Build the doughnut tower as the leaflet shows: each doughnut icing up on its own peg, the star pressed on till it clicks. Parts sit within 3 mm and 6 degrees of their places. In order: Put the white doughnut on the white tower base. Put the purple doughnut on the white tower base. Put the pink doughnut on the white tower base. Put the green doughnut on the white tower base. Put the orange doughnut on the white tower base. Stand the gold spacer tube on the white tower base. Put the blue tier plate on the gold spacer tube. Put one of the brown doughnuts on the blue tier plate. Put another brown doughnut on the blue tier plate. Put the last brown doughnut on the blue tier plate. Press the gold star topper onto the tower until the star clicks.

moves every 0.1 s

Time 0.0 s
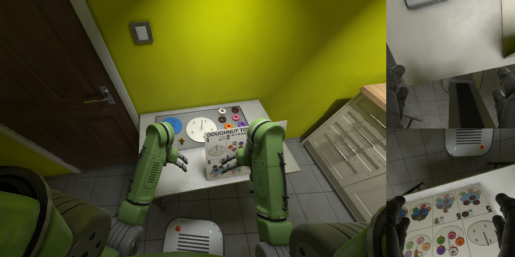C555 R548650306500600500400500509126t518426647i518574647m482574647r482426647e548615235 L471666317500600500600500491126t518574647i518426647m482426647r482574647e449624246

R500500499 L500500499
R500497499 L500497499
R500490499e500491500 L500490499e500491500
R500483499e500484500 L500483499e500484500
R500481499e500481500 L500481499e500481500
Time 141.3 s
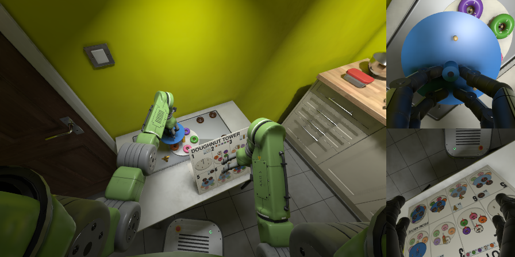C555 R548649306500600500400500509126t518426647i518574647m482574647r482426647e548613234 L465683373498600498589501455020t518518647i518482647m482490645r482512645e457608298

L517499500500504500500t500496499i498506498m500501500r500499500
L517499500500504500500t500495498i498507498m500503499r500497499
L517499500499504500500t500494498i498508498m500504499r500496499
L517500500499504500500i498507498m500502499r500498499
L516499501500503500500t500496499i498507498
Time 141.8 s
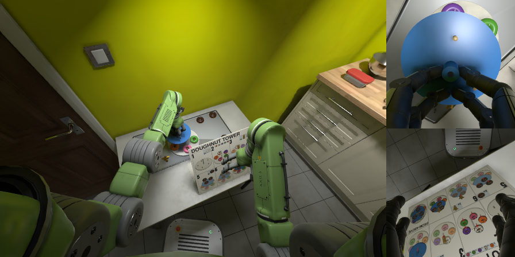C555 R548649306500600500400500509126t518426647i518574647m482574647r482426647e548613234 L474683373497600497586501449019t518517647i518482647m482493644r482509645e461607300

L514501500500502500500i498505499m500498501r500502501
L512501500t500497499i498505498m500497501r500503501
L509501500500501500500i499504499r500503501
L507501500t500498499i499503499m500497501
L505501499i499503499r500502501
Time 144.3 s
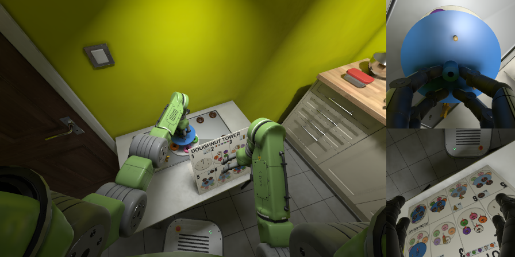C555 R548649306500600500400500509126t518426647i518574647m482574647r482426647e548613233 L480688374497600495584500446019t518517647i518482647m482491645r482510645e464607304

Lt500496498i499506498m500501500r500499500
Li499505499m500499501r500502501
L500500499499499500500t500497499i499504499m500497501r500503501
L500501499i499504499
L501503499499499499500i498505498m500499500
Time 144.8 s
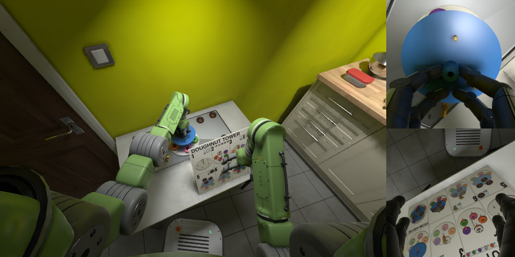C555 R548649306500600500400500509126t518426647i518574647m482574647r482426647e548613233 L480688374497600494585499447020t518518647i518482647m482490645r482511645e464606305

L500506498i498505498
L500508498500500500500t500496499i498506498m500501500r500499500
L500508499i498506498
L500508499i498506498m500502499
L500508499i498506499m500501500
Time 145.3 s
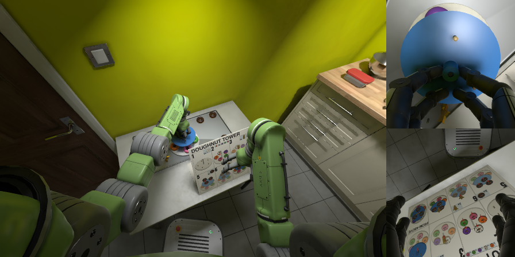C555 R548649306500600500400500509126t518426647i518574647m482574647r482426647e548613233 L481692374497600493585499447019t518517647i518482647m482491645r482511645e464608306

L500507499t500497499i498505499m500499500r500501500
L500505499i499504499m500498501
L500504499i499504499r500502501
L499503498t500498499i499503499m500498501
L499502498i499503499
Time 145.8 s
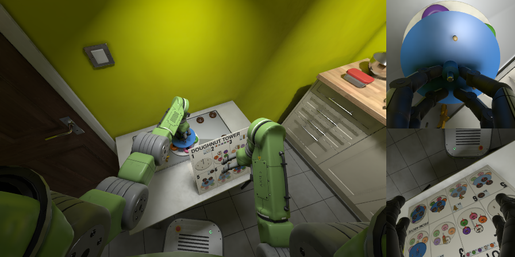C555 R548649306500600500400500509126t518426647i518574647m482574647r482426647e548613233 L481696374497600493585499447020t518517647i518482647m482490646r482512646e465609307

Li499503499r500501500e499505501
L500500499i499503499
Li499503499
Li499504499
Lt500497499i499505498m500501499r500498499
Li499506498m500502499
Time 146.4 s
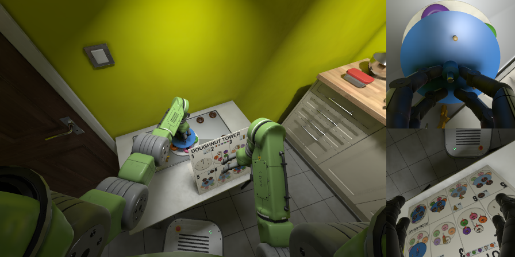C555 R548649306500600500400500509126t518426647i518574647m482574647r482426647e548613233 L481696374497600493585499447019t518518647i518482647m482490646r482512645e465609307

Lt500496499i499506498
Li499507498m500502500r500498500
Lt500495499i499507498
L499499498t500496499i499506498
Li499505498m500499500r500501500
Lt500497499i499504499
Lt500498499i499504499m500498500r500502500
Li499503499
Lt500499500i500501500m500501500r500499500
Lt500501500i500499500m500501500r500499500
L500500499i500499500m500499500r500501500
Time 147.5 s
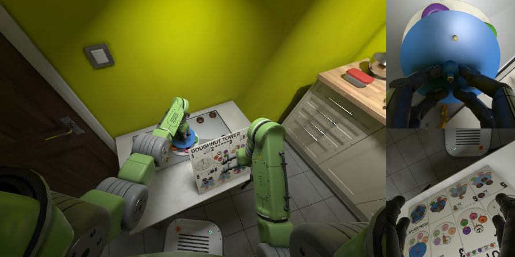C555 R548649306500600500400500509126t518426647i518574647m482574647r482426647e548613233 L480696374497600493585499447021t518518647i518481647m482490645r482511645e464610306

Lt500502500i500498500m500498500r500502500
Lt500503500i500497500m500497500r500503500
Lt500504500i500496500m500495500r500505500
Lt500502500i500499500m500492501r500507501
Lm500492501
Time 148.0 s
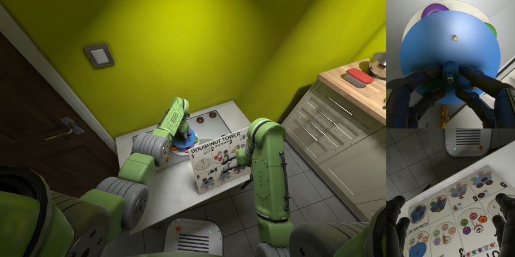C555 R548649306500600500400500509126t518426647i518574647m482574647r482426647e548613233 L481696374497600493585499447029t518522647i518477647m482485646r482517646e464610307

Lt500499500i500502500r500504501
Lt500501499i500499499m500495500r500504500
Lt500505499i500495499m500493500r500507500
Lt500505500
Li500496500
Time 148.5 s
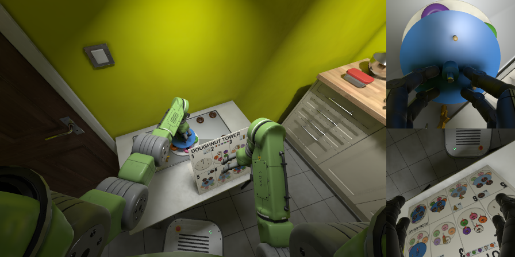C555 R548649306500600500400500509126t518426647i518574647m482574647r482426647e548613233 L480696374497600493585499447035t518526646i518475646m482475646r482525646e464610307

L499498499t500502500i500498500m500497500r500503500
L499496499
L500494499t500502500i500497500m500497500r500503500
L500491499m500498500r500502500
L500488499t500503500i500497500m500497500r500503500
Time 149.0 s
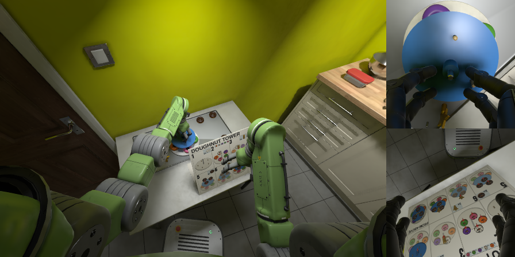C555 R548649306500600500400500509126t518426647i518574647m482574647r482426647e548613233 L480694374497600494585499447041t518528647i518471646m482471646r482529646e464609306

L500486498500497500500
L501485498501494500500t500503500i500497500m500497500r500503500e499501494
L501486498502490499500
L501488498502488499500t500503500i500497500m500497500r500503500
L501488498503487500500t500502500
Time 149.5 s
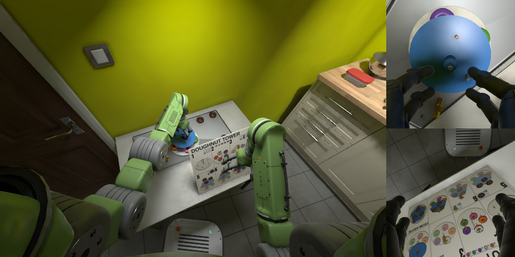C555 R548649306500600500400500509126t518426647i518574647m482574647r482426647e548613234 L481687373499600496591499458048t518532647i518468646m482468646r482532646e463610303

L502488498503487500500t500502500i500498500m500498500r500502500
L501490497502488500500
L501492498502490500500t500501500i500498500m500498500r500502500
L500494498501493500500t500501500
L500495499501495499500
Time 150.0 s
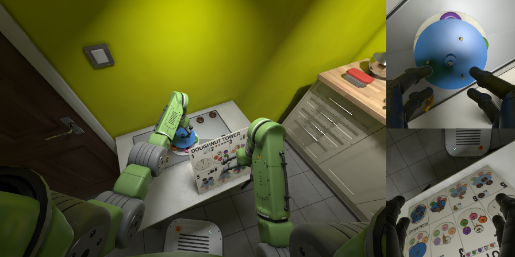C555 R548649306500600500400500509126t518426647i518574647m482574647r482426647e548613234 L482683373499600500597501477053t518534647i518466646m482465646r482535646e463611299

L500497499
L500499499500499500500
L500499499
hold
hold
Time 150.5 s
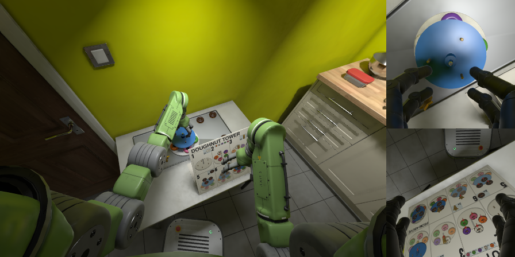C555 R548649306500600500400500509126t518426647i518574647m482574647r482426647e548613234 L482682373500600500598500479053t518535647i518465646m482465646r482535646e463611299

B503496500
B509489500
B515481500
B522473500
B527465500
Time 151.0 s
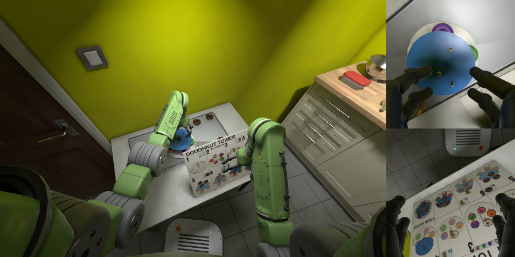C555 R549649307500600500400500509126t518426647i518574647m482574647r482426647e548613234 L483682374500600500598500479053t518535647i518465646m482465646r482535646e463611299

B533459500
B537454500
B540450500
B542446500
B544445500
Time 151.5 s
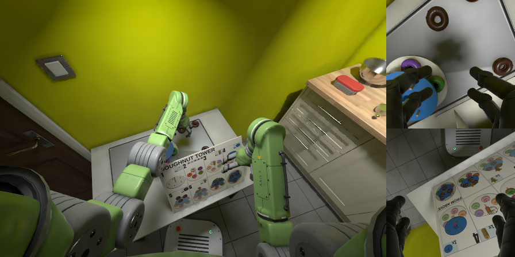C555 R548649306500600500400500509126t518426647i518574647m482574647r482426647e545613232 L482682373500600500598500479053t518535647i518465646m482465646r482535646e460611297

B545444500
B544444500
B542446500
B540449500
B537454500
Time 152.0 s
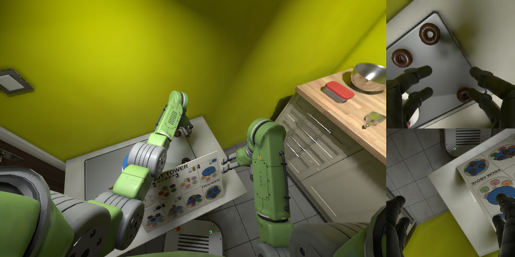C555 R548649305500600500400500509126t518426647i518574647m482574647r482426647e544613231 L481682373499600500598500479053t518535647i518465646m482465646r482535646e459611296

B533458500
B528465500
B522472500
B516480500
B510488500
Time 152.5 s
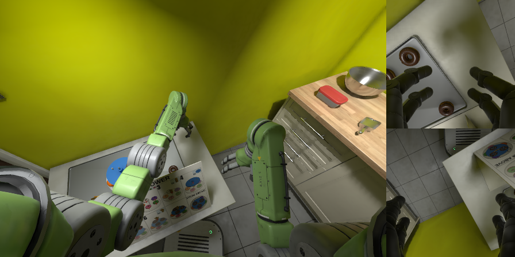C555 R547649305500600500400500509126t518426647i518574647m482574647r482426647e546613232 L481682372499600500598501479053t518535647i518465646m482465646r482535646e460611297

hold
hold
hold
hold
hold
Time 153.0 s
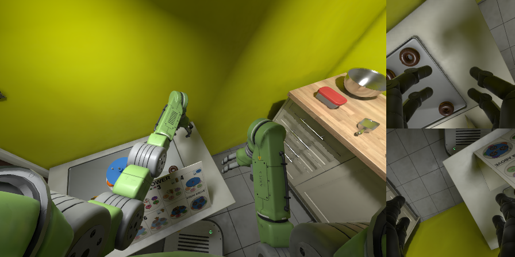C555 R548649306500600500400500509126t518426647i518574647m482574647r482426647e549613234 L482682373500600500598500479053t518535647i518465646m482465646r482535646e464611299

hold
L500500500500496500500
L496500500500492500500
L492500500500487500500
L491500500500483500500
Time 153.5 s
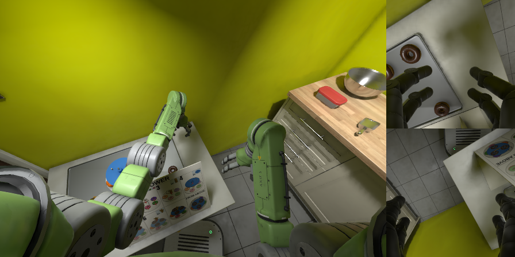C555 R548649306500600500400500509126t518426647i518574647m482574647r482426647e548613233 L480683373500600500600500493053t518535647i518465646m482465646r482535646e462611299

L491500500500481500500
L491501501500481500500
L491501502501481500500
L491501502501481500500
L491501501500481500500
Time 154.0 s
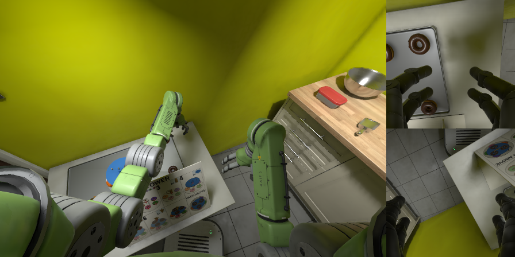C555 R548649306500600500400500509126t518426647i518574647m482574647r482426647e548613233 L475683375500600500596500527053t518535647i518465646m482465646r482535646e460613299

L491500500500481500500
L491500501500481500500
L491501501500482500500
L491501501500482500500
L491500501500481501500
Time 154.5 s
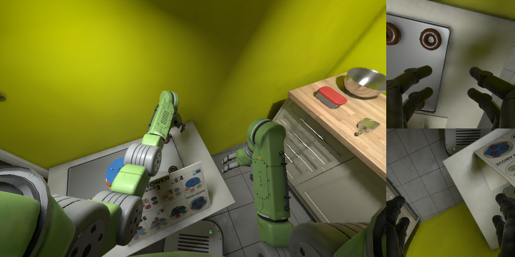C555 R548649306500600500400500509126t518426647i518574647m482574647r482426647e548613234 L471684376500600500582500557053t518535647i518465646m482465646r482535646e459614300

L491501501500481501500
L491501501500481500500
L491503501500482500500
L491504501500482500500
L490506501501481500500
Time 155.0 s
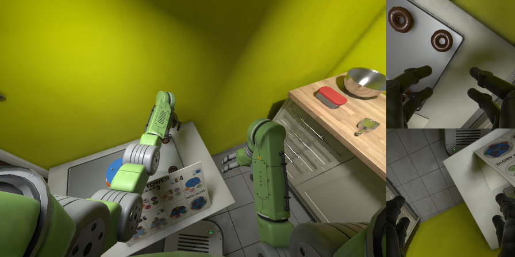C555 R548649306500600500400500509126t518426647i518574647m482574647r482426647e548613234 L466686377500600499558501581053t518535647i518465646m482465646r482535646e457615301

L490507501501481500500
L490508501500481500500
L490507502500482500500
L490508502500481500500
L490508502500481500500
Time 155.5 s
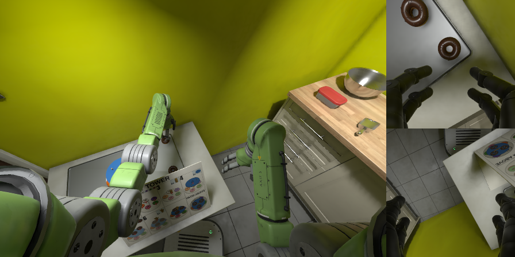C555 R548649306500600500400500509126t518426647i518574647m482574647r482426647e548613234 L461690378500600499527501596053t518535647i518465646m482465646r482535646e455617302

L490508501500481501500
L490507501501482501500
L489507501501482500500
L489508501500481500500
L490508501500481500500
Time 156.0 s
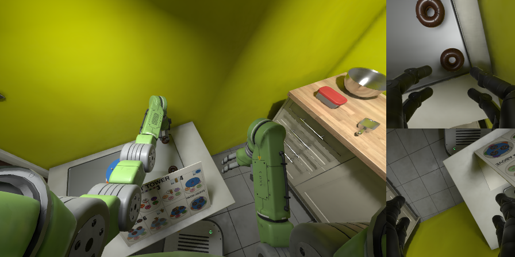C555 R548649306500600500400500509126t518426647i518574647m482574647r482426647e548613234 L456695379500600499493501600053t518535647i518465646m482465646r482535646e453618304

L491509501501481500500
L493513500501482500500
L496516500500482500500
L499515500500485500500
L500511500501489500500
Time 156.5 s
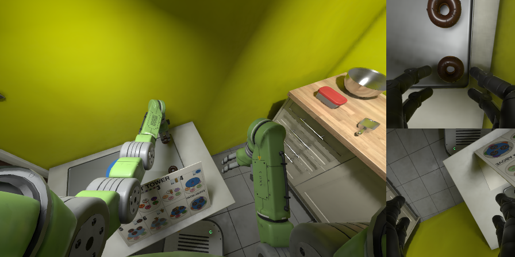C555 R548649306500600500400500509126t518426647i518574647m482574647r482426647e548613233 L453702380500600499464501593053t518535647i518465646m482465646r482535646e451619306

L500506499501494500500
hold
hold
hold
L500501498
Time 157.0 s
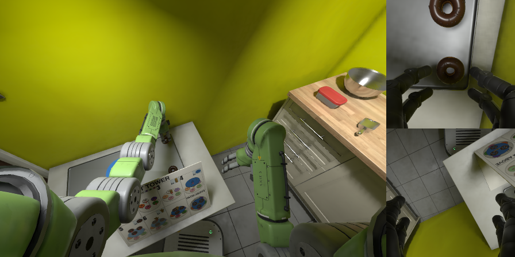C555 R548649306500600500400500509126t518426647i518574647m482574647r482426647e548613234 L453703380500600500461500592053t518535647i518465646m482465646r482535646e451620306

L500504498t500499500i500501500m500501500r500499500
L500508498t500499500
L500510498t501500500
L500512497t500501500
L499511498
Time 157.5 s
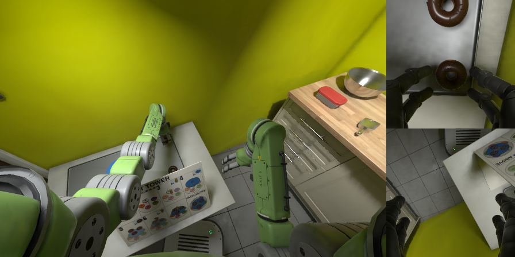C555 R548649306500600500400500509126t518426647i518574647m482574647r482426647e548613233 L453709379500600500461500592053t519535647i518466646m482466646r482534646e451620306

L499511498
L500509499
L500508499
L500506500
L500504499
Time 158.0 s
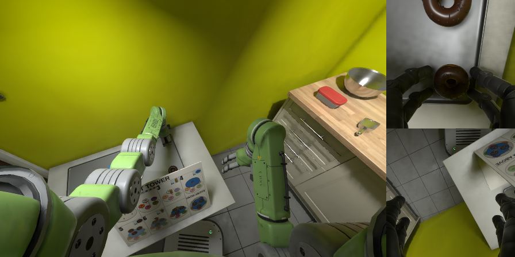C555 R548649306500600500400500509126t518426647i518574647m482574647r482426647e548613233 L453713380500600500461500592053t518535646i518466646m482466646r482534646e451619309

L501503498
hold
L500500499
hold
Lt500495500i500505500m500505500r500495500
hold
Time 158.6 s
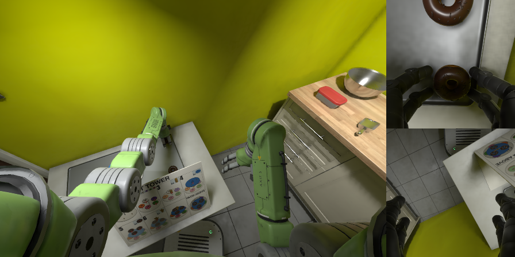C555 R548649306500600500400500509126t518426647i518574647m482574647r482426647e548613234 L453714379500600500461500592050t518533646i518467646m482467646r482533646e451619309

Lt500495500m500505500r500495500
Lt500495500i500504500m500505500r500495500
Lt500495500i500504500m500505500r500495500
Lt500501500i500504500m500499500r500501500
Lt500498499m500504499r500497499
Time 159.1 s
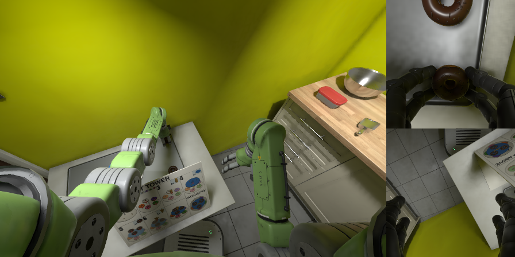C555 R548649306500600500400500509126t518426647i518574647m482574647r482426647e548613233 L453714379500600500461500592040t518528647i518472647m482471647r482528647e451619309

L500497498t500496499i500504499m500506499r500495499
L500493498i500503499r500494499
L501487498
L501483496i500504499
L500479495
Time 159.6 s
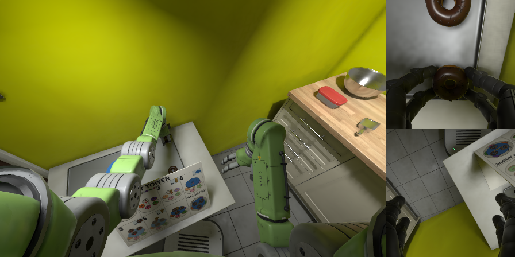C555 R548649306500600500400500509126t518426647i518574647m482574647r482426647e548613233 L453710379500600500461500592038t518527646i518472646m482472647r482527646e451620306

L498475494499501500500
L494472491499502500500
L488472487500504500500
L482474482500505500500
L478475480499505500500
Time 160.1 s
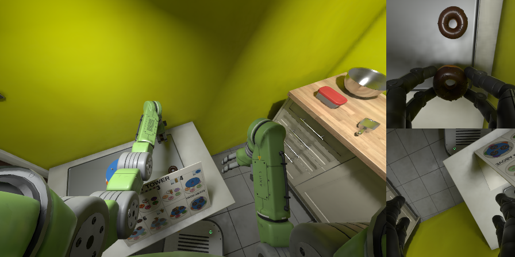C555 R548649306500600500400500509126t518426647i518574647m482574647r482426647e548613233 L449696374500600501465499594037t518526646i518473646m482473647r482527646e449623296

L476476479499506500500
L475478479499506500500
L473481479499506500500
L471486479499507501500
L469491479499507501500m500503499
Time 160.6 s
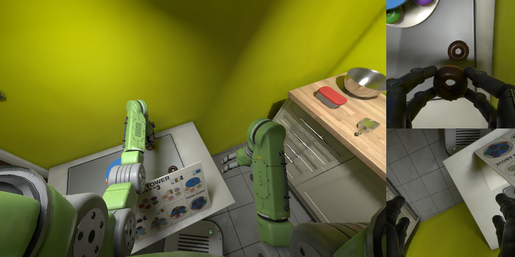C555 R548649306500600500400500509126t518426647i518574647m482574647r482426647e548613234 L436686364500600501476499597037t518526646i518473646m482473647r482526646e445624287

L467496479499507500500
L465498479499507500500
L466499478499507500500
L466499477500507501500
L467499477500507501500
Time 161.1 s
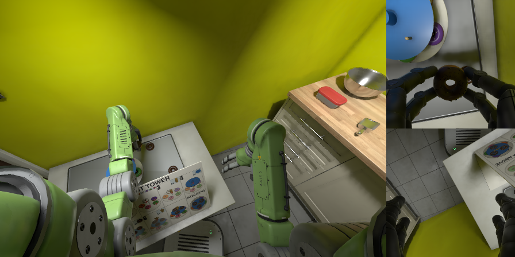C555 R548649306500600500400500509126t518426647i518574647m482574647r482426647e548613234 L418685353500600500488500599036t518526646i518474646m482473646r482526646e441625279

L467499478500507501500
L467498478499507500500
L467499478499507500500
L468500478500507500500
L471500477500507501500
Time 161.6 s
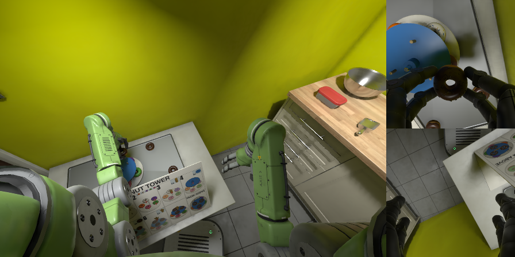C555 R548649306500600500400500509126t518426647i518574647m482574647r482426647e548613234 L401685342500600500501500600036t518526646i518474646m482473646r482526646e436625274

L476501475500506501500
L482502474499505501500
L487504475499505500500
L490504477500504500500
L491504479500503500500
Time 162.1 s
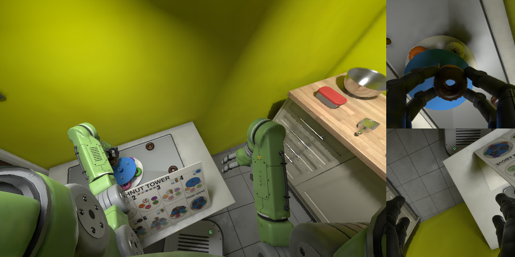C555 R548649306500600500400500509126t518426647i518574647m482574647r482426647e548613234 L391686330500600500511500599036t518526646i518474646m482473646r482526646e436626267

L493505483500503501500
L495507489
L498507494
L500506497
L501505499
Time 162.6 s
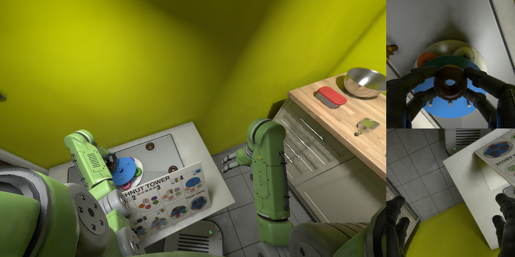C555 R548649306500600500400500509126t518426647i518574647m482574647r482426647e548613234 L389690325500600500513500599036t518526646i518474646m482473646r482526646e437627264

Le499493502
hold
hold
hold
hold
L500501499
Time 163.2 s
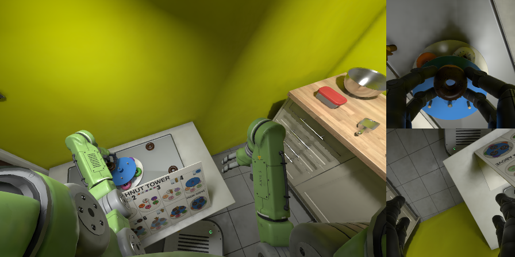C555 R548649306500600500400500509126t518426647i518574647m482574647r482426647e548613234 L389690325499600500513500599036t518526646i518474646m482474646r482526646e437626265

L500502499
L501504498
L501506498
L501508499
L501508499
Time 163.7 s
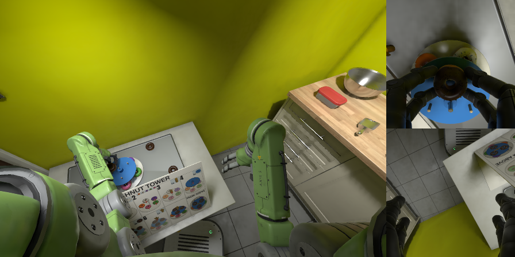C555 R548649306500600500400500509126t518426647i518574647m482574647r482426647e548613234 L389693325500600500513500599036t518526646i518474646m482474646r482526646e437627264

L501508499
L501506499
L500505499
L501505499
L501503499
